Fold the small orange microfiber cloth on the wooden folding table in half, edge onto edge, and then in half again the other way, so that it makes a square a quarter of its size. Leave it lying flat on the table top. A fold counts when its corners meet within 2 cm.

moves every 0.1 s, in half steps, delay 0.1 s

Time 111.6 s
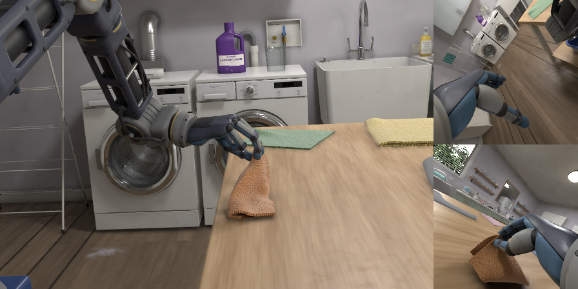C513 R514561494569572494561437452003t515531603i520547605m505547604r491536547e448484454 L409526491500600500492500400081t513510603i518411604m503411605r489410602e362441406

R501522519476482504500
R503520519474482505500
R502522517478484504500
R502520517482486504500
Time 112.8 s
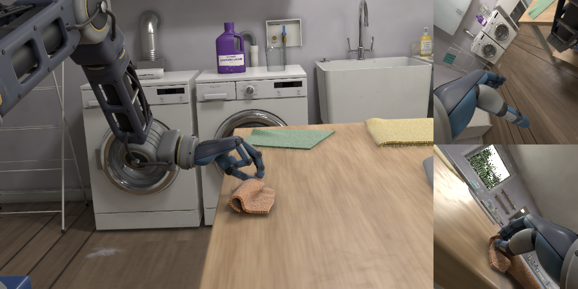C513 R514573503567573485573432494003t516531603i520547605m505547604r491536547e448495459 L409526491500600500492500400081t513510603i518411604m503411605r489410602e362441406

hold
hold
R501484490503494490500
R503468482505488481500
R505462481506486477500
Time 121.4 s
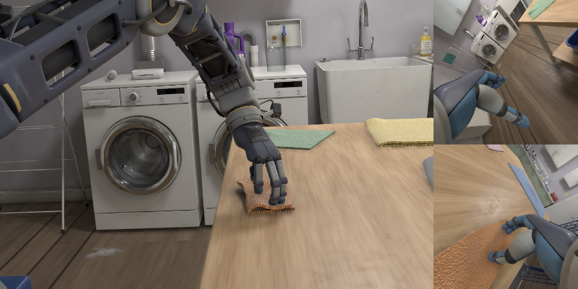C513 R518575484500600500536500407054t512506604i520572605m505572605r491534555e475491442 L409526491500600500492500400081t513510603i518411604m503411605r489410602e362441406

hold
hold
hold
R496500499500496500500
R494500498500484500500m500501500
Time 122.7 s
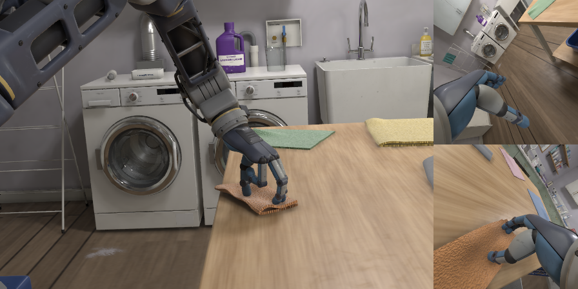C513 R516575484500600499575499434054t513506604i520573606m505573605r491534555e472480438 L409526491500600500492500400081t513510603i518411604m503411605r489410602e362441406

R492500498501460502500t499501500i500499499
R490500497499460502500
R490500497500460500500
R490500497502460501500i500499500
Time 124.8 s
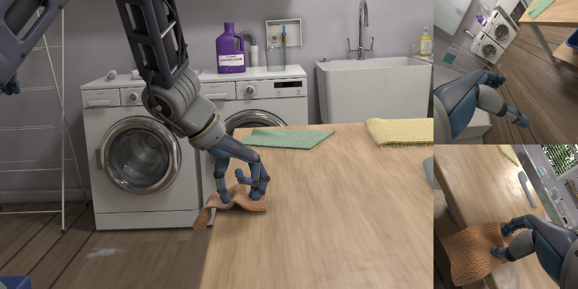C513 R506575482500600499596500526034t513516604i520562605m505563605r491534553e467465425 L409526491500600500492500400081t513510603i518411604m503411605r489410602e362441406

R501500498502502501500t499497501i500501501m500502501r500500501
R502502499502506501500t499489502i500510502m500510502r500500502
R505502497500506500500t499480501i500517501m500520501
R507502498500506500500t500480499i500519500m500521500r500500502
R507502498501506498500t500483497i500519497m500519498r500500501
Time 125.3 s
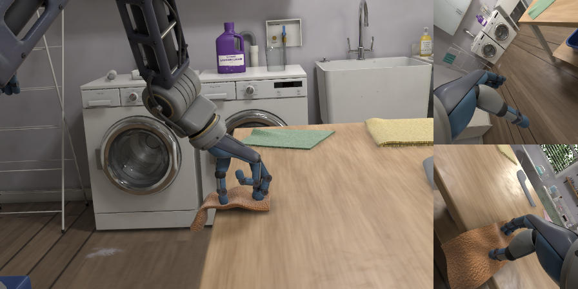C513 R507575483500600500597500524051t512507606i520570607m505571606r491534555e467465425 L409526491500600500492500400081t513510603i518411604m503411605r489410602e362441406

R507502498501508498500t501487497i500516496m500513498
R507502496500508500500t501491497i500512496m500509498
R507500496500508500500i500508497
R507500498t501500500i500501499m499500500
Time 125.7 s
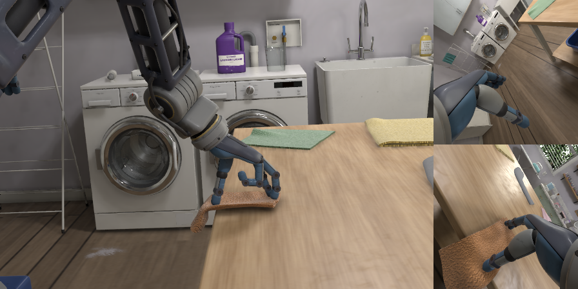C513 R508575482501600500598499519081t513489603i520589604m506590604r491534555e468465426 L409526491500600500492500400081t513510603i518411604m503411605r489410602e362441407

R504498499500504500500t500517504i500490503m500489502r500500498
R502498499500504500500t500532505i499482505m500481502
Rt501541502i499479503m500477500r500500497
R501500498t501526500i500488500m500487499
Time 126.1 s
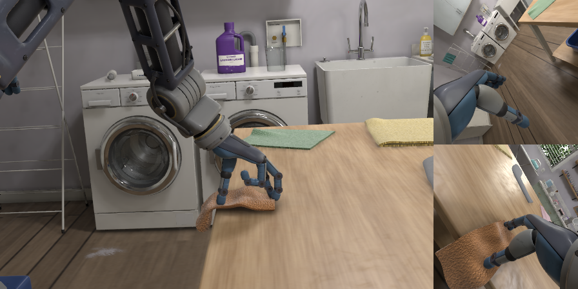C513 R509575482501600500599499516069t513500606i519581607m505582606r491534554e468466426 L409526491500600500492500400081t513510603i518411604m503411605r489410602e362441406

Rt501507499i500497499m500497500r500500498
Rt500506496i500484495m500488499r500500498
Rt500506496i500486497m500487499r500500498
Rm500487499r500500498
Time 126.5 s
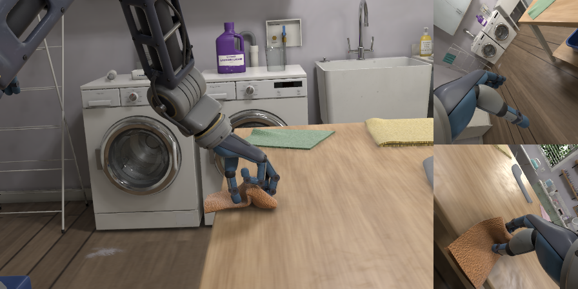C513 R509575482501600500599499516033t513522606i519566607m505567605r491534551e468466426 L409526491500600500492500400081t513510603i518411604m503411605r489410602e362441407

Rt500501499m500494500r500501498
Rt500499500i501499500m500498500
Rt500498501r500501500
Rt500498501r500500501
R501500498t499491502i500508502m500507502r500500502
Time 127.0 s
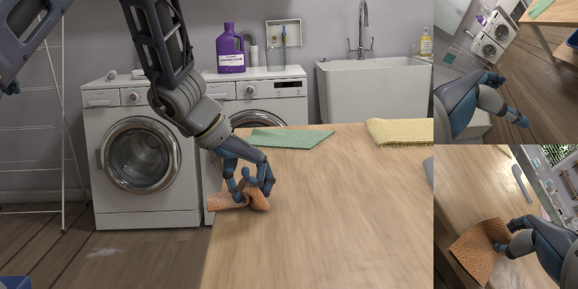C513 R510575482501600500599499516020t513524604i520556605m505556605r491535549e468466426 L409526491500600500492500400081t513510603i518411604m503411605r489410602e362441406

R503500497t499476502i500519502m500522502r500499504
R505500497t500469499i500530499m500531500r500500505
Rt500470497i500523498m500527498r500499504
R502502499t501477494i500514497m500514498
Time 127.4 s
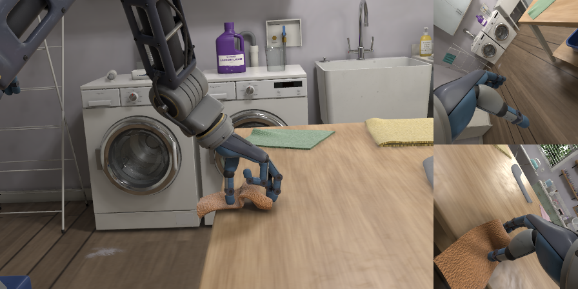C513 R510575482501600500599499516067t512501606i520580606m505581606r491534554e468466426 L409526491500600500492500400081t513510603i518411604m503411605r489410602e362441406

R505500497t501484495r500500501
R505498497
hold
R502498499t500504501
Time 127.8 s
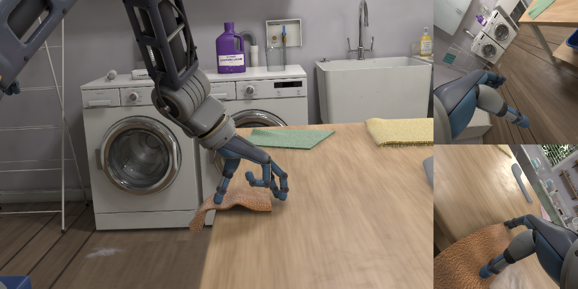C513 R511576482501600500599499516081t513481600i520586605m506590605r491534555e469466426 L409526491500600500492500400081t513510603i518411604m503411605r489410602e362441406

Rt500507503
Rt499508503
hold
Rt500504501
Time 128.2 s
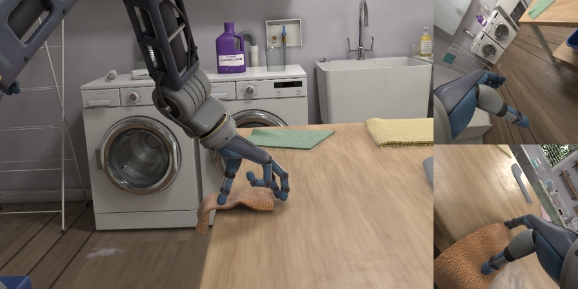C513 R511576482501600500599499516081t513487603i520586605m506590605r491534555e469466426 L409526491500600500492500400081t513510603i518411604m503411605r489410602e362441406

Rt500503501
hold
hold
Rt500502501
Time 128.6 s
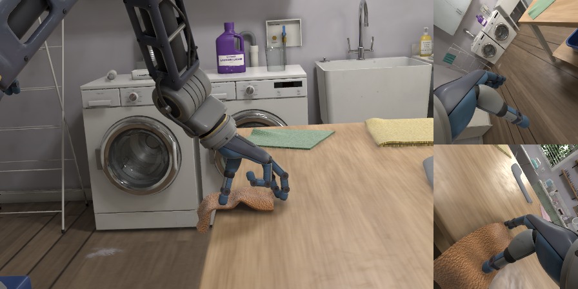C513 R511576482501600500599499516081t512489603i520586605m506590605r491534555e469466426 L409526491500600500492500400081t513510603i518411604m503411605r489410602e362441406

hold
hold
hold
hold
R496480499500504500500t500506502i500499500m500496500
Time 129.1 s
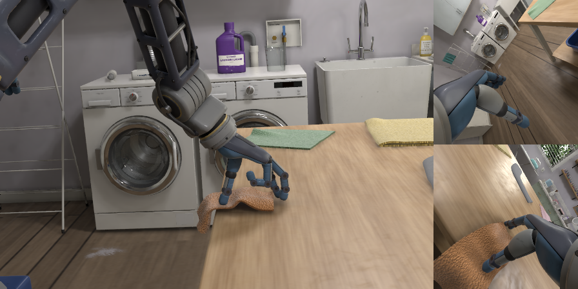C513 R511576482501600500599499516081t512490603i520586605m506590605r491534555e469466426 L409526491500600500492500400081t513510603i518411604m503411605r489410602e362441406

R492466498500508500500t500507501i500497500m500488500
R488470499500510500500t500505501i500498500
R484484500500512500500t500504500i500500499m500494500
R481492501500512500500t500504499i500502498m500498500
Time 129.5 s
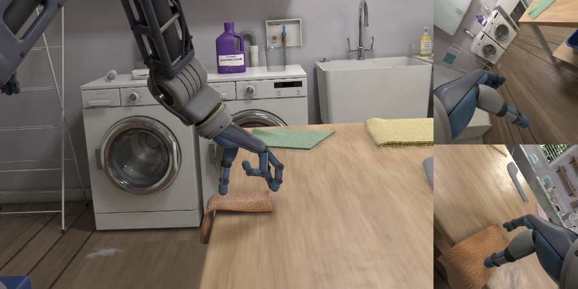C513 R510571482501600500599499510071t513496605i519580607m505579605r491534555e467464425 L409526491500600500492500400081t513510603i518411604m503411605r489410602e362441406

R481494501500512500500i500503498
R486496498500512500500t500505501i500505499m500496500
R488498499500512500500t501520500i500496500m500489499r500500498
R492506498t499500500i501503498m500501500r500499500
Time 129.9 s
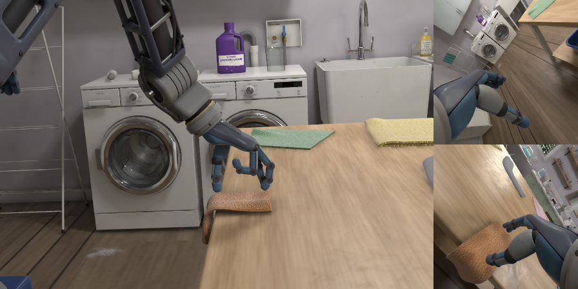C513 R507570482501600500600499501064t513502605i519581607m505576605r491534555e465464426 L409526491500600500492500400081t513510603i518411604m503411605r489410602e362441406

R496512499t500495499i501502498r500500501
R501522498i501502498r500500501
R501526498i500498499m500502500
R499518498i500497500
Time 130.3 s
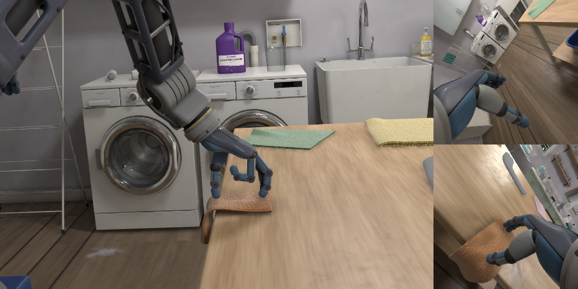C513 R506574482500600500600500499065t513502604i520580605m505578605r491534556e465465428 L409526491500600500492500400081t513510603i518411604m503411605r489410602e362441406

R499506498
hold
hold
hold
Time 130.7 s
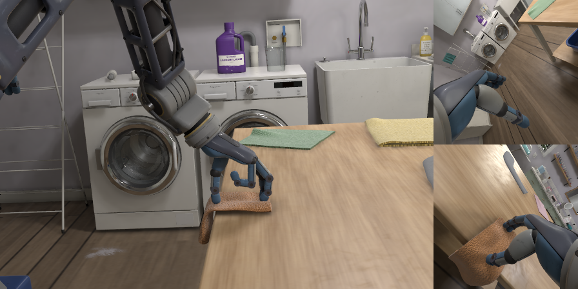C513 R506575482501600500600499499065t513501604i520579605m505578605r491534556e466467429 L409526491500600500492500400081t513510603i518411604m503411605r489410602e362441406

R511500497t500488498i500510499m500512500
R525500499t500485497i499512498m500515500
R530500498t500486497i499511498m499515500
R528500497t500491497i499506498m499510499
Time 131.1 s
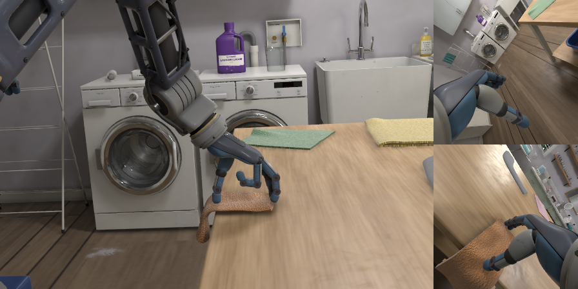C513 R509575482500600500600500499081t513489602i520588604m506590605r491534556e467467429 L409526491500600500492500400081t513510603i518411604m503411605r489410602e362441406

R521498498t500497498i500501500m500499500
R517498498t500503501i501498501m500496500
R511498499t501505502m500495500
R507498498t500505503
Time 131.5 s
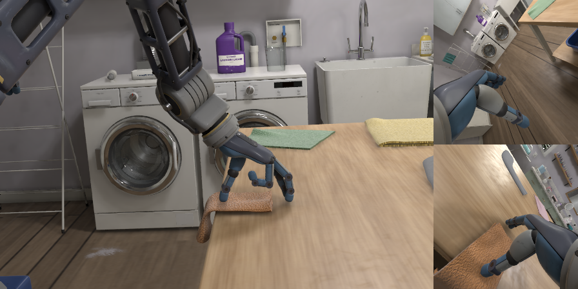C513 R514576482500600500600500499081t513485601i520591604m505591605r491534556e469469428 L409526491500600500492500400081t513510603i518411604m503411605r489410602e362441406

hold
R501494498t500503501
R499482498t500503501
R499470498t500503501
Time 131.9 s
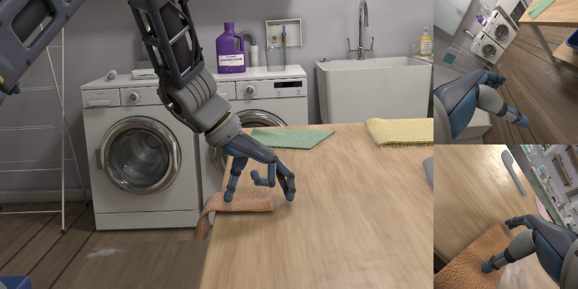C513 R514575482500600500600500499081t513489603i520590604m505590605r491534556e469469428 L409526491500600500492500400081t513510603i518411604m503411605r489410602e362441406

R499474498t500501500
R501484498t500499500
R500492500
hold
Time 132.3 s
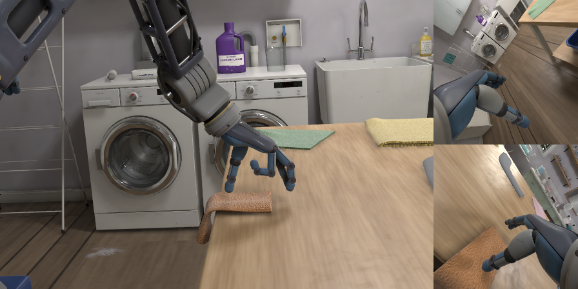C513 R514571482500600500600500499081t513490603i520590604m505590605r491534556e468466426 L409526491500600500492500400081t513510603i518411604m503411605r489410602e362441406

hold
R499498498
hold
hold
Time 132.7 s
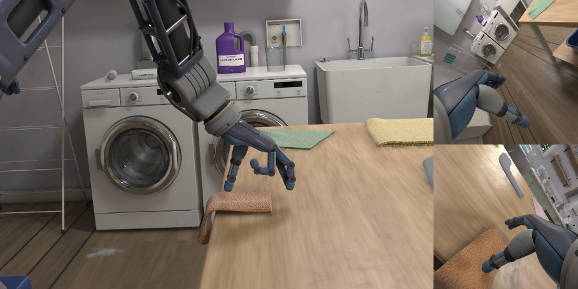C513 R514571482500600500600500499081t513489603i520590604m505590605r491534556e468466426 L409526491500600500492500400081t513510603i518411604m503411605r489410602e362441406

hold
hold
hold
hold
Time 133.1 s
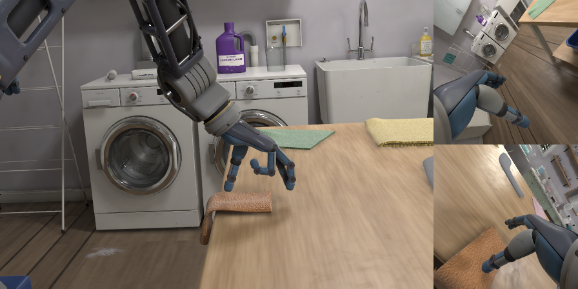C513 R514571482500600500600500499081t513489603i520590604m505590605r491534556e468466426 L409526491500600500492500400081t513510603i518411604m503411605r489410602e362441406

R465496499500504508500
R436494499500508515500
R435494501502510517500e496490491
R454496500502510517500
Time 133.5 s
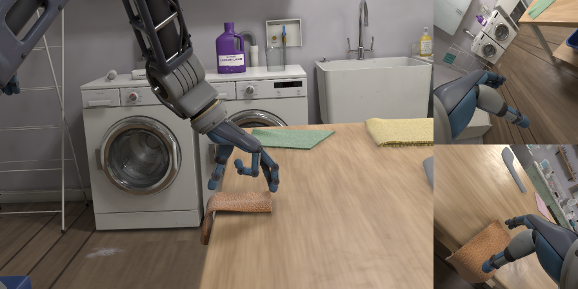C513 R506570482494600500600506495081t513489603i520590604m505590605r491534556e467465426 L409526491500600500492500400081t513510603i518411604m503411605r489410602e362441406

R476504498
R490510497499502504500
R496518499
R499522498
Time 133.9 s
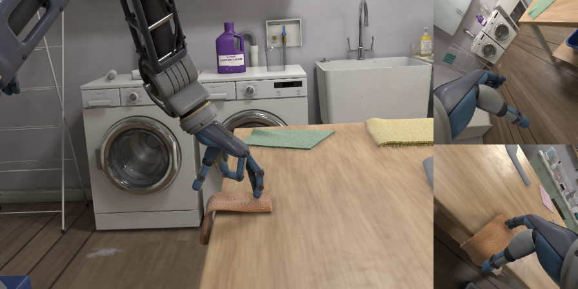C513 R501572482487599500599513492081t513489603i520590604m505590605r491534556e467465425 L409526491500600500492500400081t513510603i518411604m503411605r489410602e362441406

R499514498
hold
R499502498
Rm501499501
R501502498i499499500
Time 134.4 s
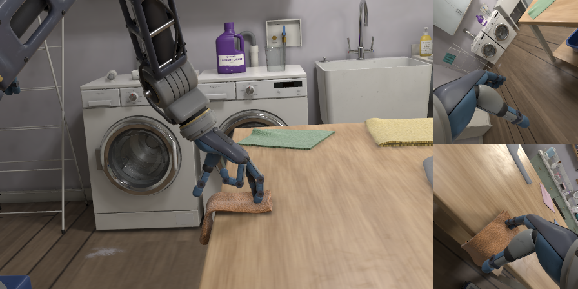C513 R501574483488599500599512492081t513489603i520590604m505590605r491534556e468466426 L409526491500600500492500400081t513510603i518411604m503411605r489410602e362441406

R513502497
R528502497
R534502497
R532502496i500501500m500503500
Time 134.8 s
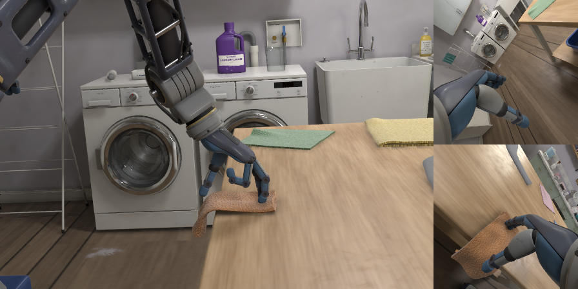C513 R504574483488599500599512492081t513489603i520588604m505587606r491534556e469467426 L409526491500600500492500400081t513510603i518411604m503411605r489410602e362441407

R526502497
R521502498i500501499m500504500
R517502498
R511502497m500504500
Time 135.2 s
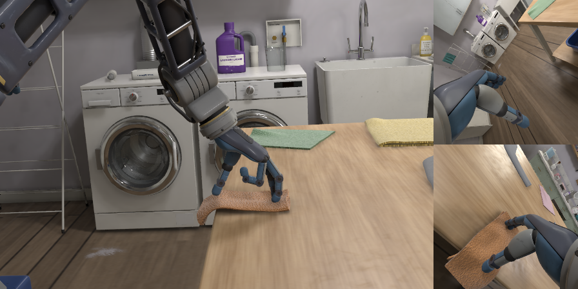C513 R509574483488599500599512492081t513489603i520588604m505588606r491534556e472468426 L409526491500600500492500400081t513510603i518411604m503411605r489410602e362441407

hold
R503500497i500498501m500504499
R501488496i500497501m500504499
R501474498i500499501m500504499
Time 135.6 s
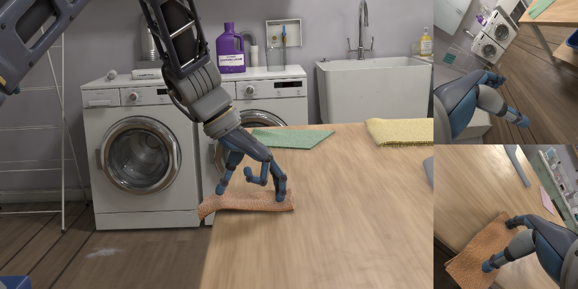C513 R511574482488599500599512492081t513489603i520588604m505590605r491534556e472468425 L409526491500600500492500400081t513510603i518411604m503411605r489410602e362441407

R499474498i500501500
R498482499i500502500m500499500
Rm500497500
R501494498
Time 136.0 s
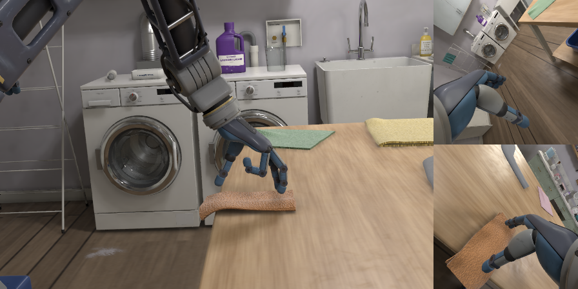C513 R510570483487599500599513492081t513489603i520589604m505592605r491534556e471466423 L409526491500600500492500400081t513510603i518411604m503411605r489410602e362441406

hold
hold
hold
R479492501500500485500t500512501i500488501m500487500
R460484502499500473500
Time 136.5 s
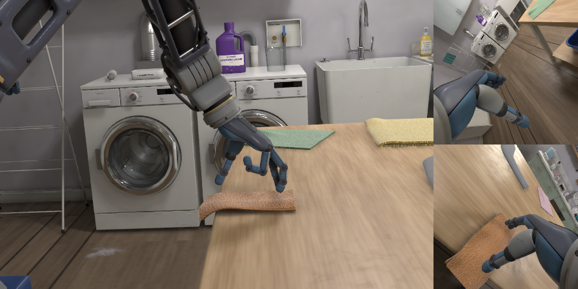C513 R510569482487599500599513492081t513489603i520589604m505590605r491534556e471466423 L409526491500600500492500400081t513510603i518411604m503411605r489410602e362441406

R453482504497500466500t500513500i500488500m500487500
R458486503497500466500t500509501i500498501m500497501r500500499
R458492503497500466500t500503500i500497500m500497500r501500500
R460492502497500466500r500500501
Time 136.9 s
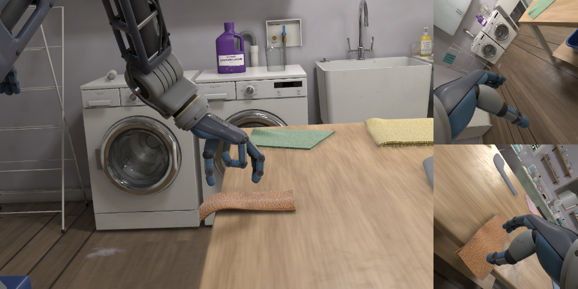C513 R503567483509600499599491492059t513504604i520576606m505576605r491534555e460463429 L409526491500600500492500400081t513510603i518411604m503411605r489410602e362441407

R465496501497500466500m500498500r500500501
R466498501499500466500
R469500500497500466500
R471500500497500464500
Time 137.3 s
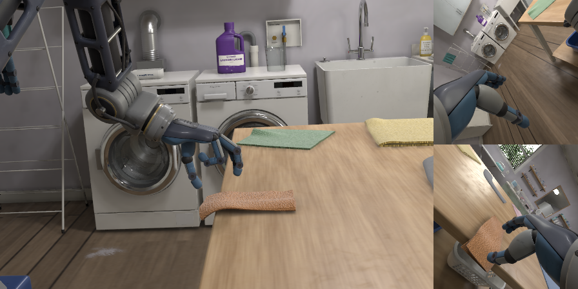C513 R496566484533594497594466492057t513504604i519573605m505574605r492534556e452465437 L409526491500600500492500400081t513510603i518411604m503411605r489410602e362441406

R473506501497500464500
R473510501497500464500
R475518499497500464500
R477524500497500464500
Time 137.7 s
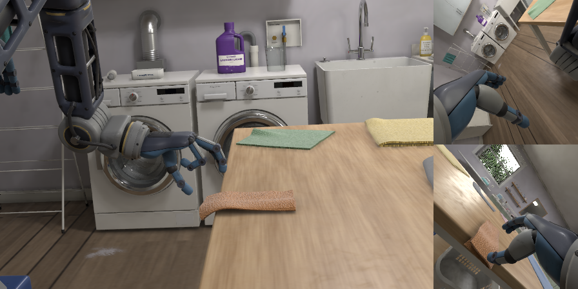C513 R491567484557582495582443493057t513504604i519574605m505574605r492534556e444472447 L409526491500600500492500400081t513510603i518411604m503411605r489410602e362441406

R484528500497500464500e478570552
R488528499497500464500e494574546
R497526497498500470500e509570536
R507524498498500477500
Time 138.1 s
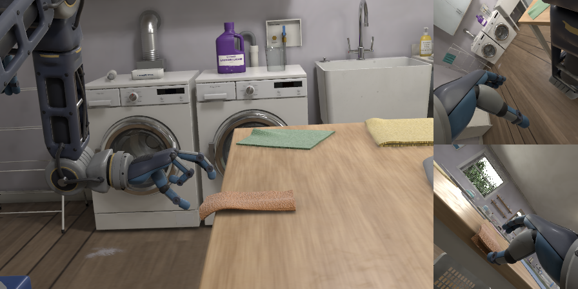C513 R488572484576564493564423495057t513504604i519574605m505574605r492534556e440487457 L409526491500600500492500400081t513510603i518411604m503411605r489410602e362441406

R518524496499500479500
R521524498499500481500
R515514498499500489500
R505504497
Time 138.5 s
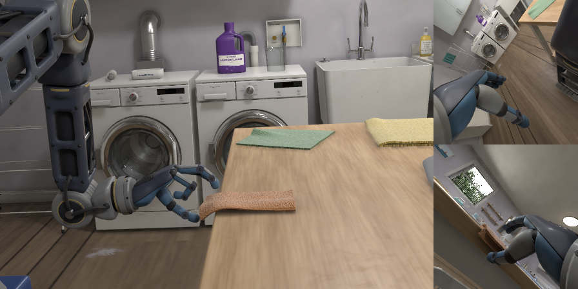C513 R491577484586551493551414496057t513504604i519574605m505574605r492534556e440498462 L409526491500600500492500400081t513510603i518411604m503411605r489410602e362441406

hold
hold
R506498500500502500500t500506500i500495500m500494500
R512500501500504500500t500512500i500489500m500488500e495506503
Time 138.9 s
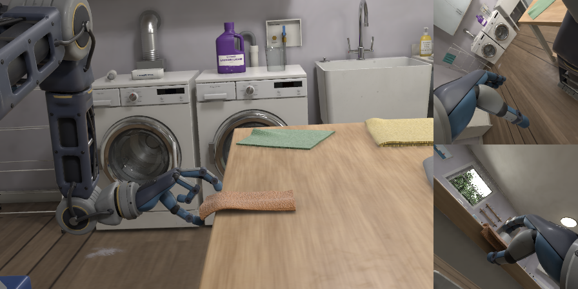C513 R492578484586550492550413496056t513504604i519573605m505574605r492534556e441500463 L409526491500600500492500400081t513510603i518411604m503411605r489410602e362441406

R510500501500504500500t500512500i500489500m500488500
Rt500511500i500488500m500488500
Rt500510500i500488500m500488500
R499496498t500510500i500489500m500489500
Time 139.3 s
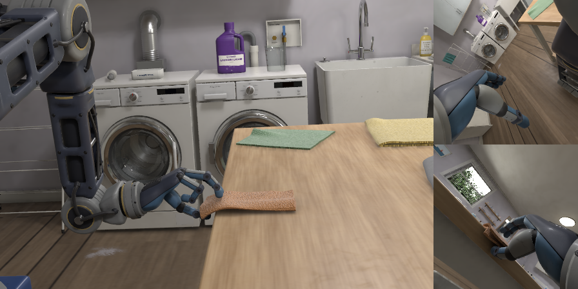C513 R494578485586550491550413495029t513518605i520559606m505559606r492534556e440500463 L409526491500600500492500400081t513510603i518411604m503411605r489410602e362441406

R497496497t500509500i500494500m500494500
Rt500502499i500498499m500498499r500500499
R496498499t500506498i500495498m500495498r500500498
R496498499t501509497i499493498m500493498r500500497
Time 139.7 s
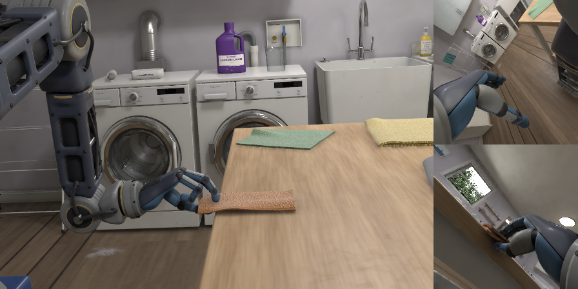C513 R493578484586550491550413495012t513526604i520551605m505551605r492534556e440500463 L409526491500600500492500400081t513510603i518411604m503411605r489410602e362441406

R496498499t501510497i499493499
Rr500500498
R496498499m499495498r500500498
Ri500496499r500500498
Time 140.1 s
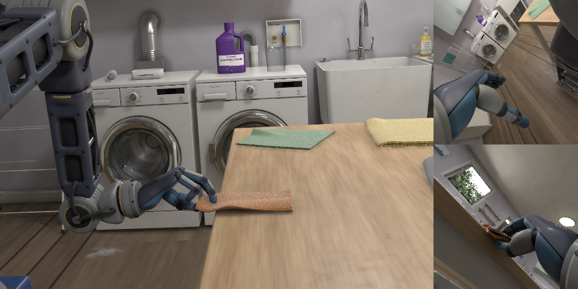C513 R493578485586550491550413495005t513530603i519547605m506548605r492534553e440500463 L409526491500600500492500400081t513510603i518411604m503411605r489410602e362441406

R499496498r500500498
Rr500500498
Rt500506499r500500498
Rt500504499i499497499m500496499r500500498
Rt500503499i500498499m500497499r500501498
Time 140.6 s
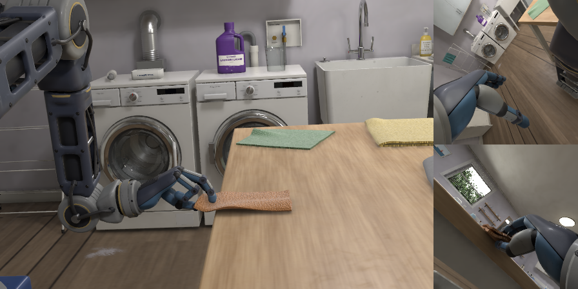C513 R492577485586550491550413495005t513530604i520546605m505547605r492534549e439500463 L409526491500600500492500400081t513510603i518411604m503411605r489410602e362441406

Rt500502499r500501499
Rt500501500i500499500m500498499r500501501
Rt500501500r500500502
R501496498501500502500m500499500r500500503
R502482499503500513500t500501500
R507468498502500523500r500500502
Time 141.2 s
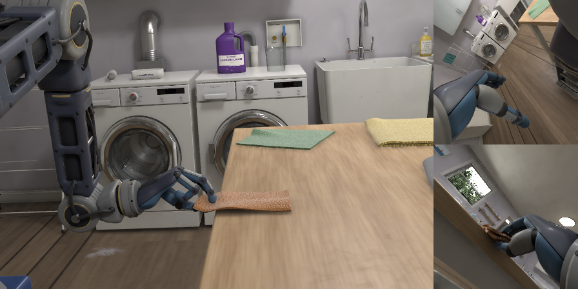C513 R492577484586550491550414495006t513528604i520546605m505547605r492535550e439499463 L409526491500600500492500400081t513510603i518411604m503411605r489410602e362441406

R511462497502500530500r500499502
R516462496504500532500
R518460496504500532500r500500502
R522460496504500532500t500501500
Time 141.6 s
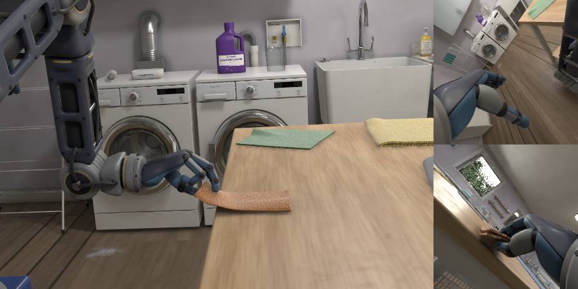C513 R494571484574567492566425493006t513528604i520546605m505547605r492534553e444485455 L409526491500600500492500400081t513510603i518411604m503411605r489410602e362441406

R526458495504502532500r500500501
R530454496504500530500
R536452495504500530500t500501500
R543454493502500532500
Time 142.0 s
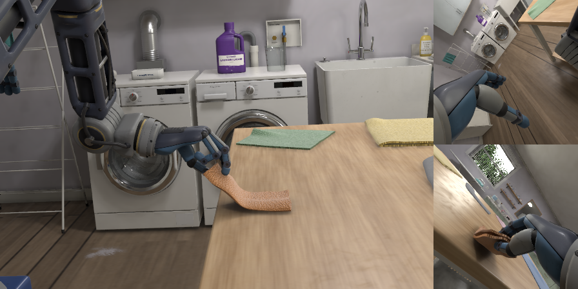C513 R499563484557582494581443491006t513528604i520546605m505547605r492534554e449471443 L409526491500600500492500400081t513510603i518411604m503411605r489410602e362441406

R545458494502500532500
R543462493504500530500
R539464494505500528500r500500501
R537468494503500526500
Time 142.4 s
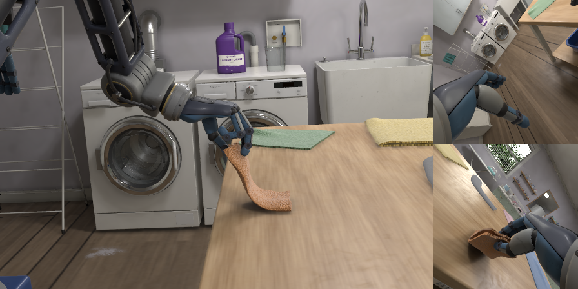C513 R508555483537593496592463490006t513527605i520546605m505547605r492534554e454461431 L409526491500600500492500400081t513510603i518411604m503411605r489410602e362441406

R535474495502500523500
R534476497502500521500
R531480494503500519500
R526484495502500517500
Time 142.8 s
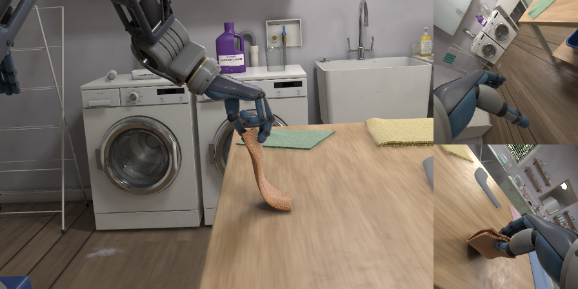C513 R515549482520598497597480489006t513527605i520546605m505547605r492534555e458458423 L409526491500600500492500400081t513510603i518411604m503411605r489410602e362441406

R516490496501500513500
R509494496500500506500
R502496499501500502500
hold
